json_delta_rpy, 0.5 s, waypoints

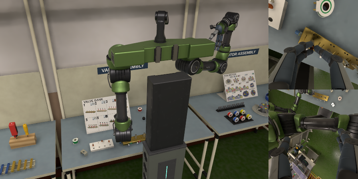R 163 -449 1665, -18 50 -85, 36 -77 -53, 126, tips 0 -75 146, 12 74 147, -12 74 147. L 328 115 897, 0 0 -100, 42 -91 0, 1, tips 0 10 146, 12 -9 146, -12 -6 146. Base. Camera -1059 483 2111, 84 -26 -48, -30 -95 0

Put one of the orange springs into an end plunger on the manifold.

{"right": {"position": {"x": 0.1, "y": 0.1, "z": 0.1}}, "left": {"position": {"x": 0.1, "y": -0.1, "z": -0.6}, "rotation": {"roll": -0.1, "pitch": 0.1, "yaw": 0.0}, "grip": 0.13, "thumb": {"thumb_x": 0.0, "thumb_y": 6.0, "thumb_z": 0.0}, "index": {"index_x": 0.0, "index_y": -6.0, "index_z": 1.1}, "middle": {"middle_x": 0.0, "middle_y": -12.3, "middle_z": 1.7}}, "base": {"forward": -0.2, "left": 0.0, "turn_left": 0.0}}
